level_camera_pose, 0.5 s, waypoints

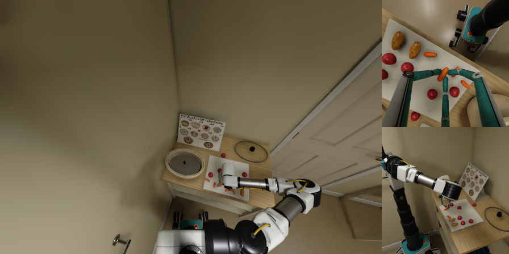R 226 1112 301, 1 100 0, -97 0 26, 14, tips 0 -17 199, 10 6 198, -9 6 198. Base. Camera 1195, 0 79 61, 100 1 0
R556778325501600500403500526014t500500500i500500500m500500500 B500500500

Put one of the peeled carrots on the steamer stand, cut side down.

R534758338500600500403500526000t500510497i497491498m501494499 B500501500
